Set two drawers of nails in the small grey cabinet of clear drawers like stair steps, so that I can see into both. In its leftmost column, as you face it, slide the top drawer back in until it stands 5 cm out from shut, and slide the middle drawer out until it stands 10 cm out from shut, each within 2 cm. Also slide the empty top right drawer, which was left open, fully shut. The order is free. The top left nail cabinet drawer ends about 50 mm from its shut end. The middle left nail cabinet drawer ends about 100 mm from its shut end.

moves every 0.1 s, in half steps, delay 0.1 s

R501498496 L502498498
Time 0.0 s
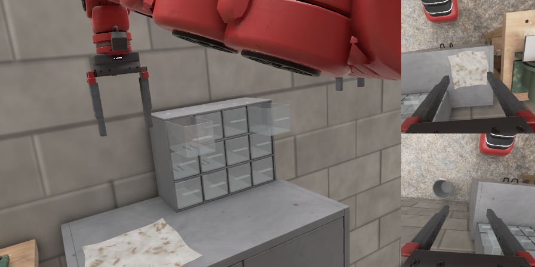C512 R605528476500600500411500455080e627466433 L461528400500600500411500454080e481466355

R500498502502498500500 L500498502502502500500
R495500507504496502500 L497500508504504502500
R492502515508492503500 L492502517507508505500
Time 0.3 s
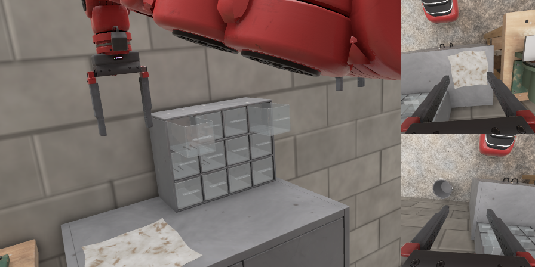C512 R605528476500600500411500455080e627466433 L461528401500600500411500454080e481466356

R489502519509490505497 L489504523509510505497e499516510
R487504521511488506500 L486504528511512507500
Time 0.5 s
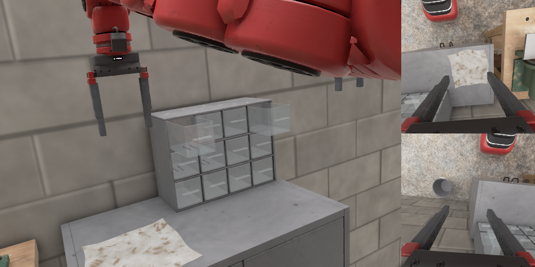C512 R605528477499600501411500454080e627466433 L461528401500600501411500455080e481466356

R485504522513486506500 L486504530513514508495
R483508524515484506500 L486506532513516508500
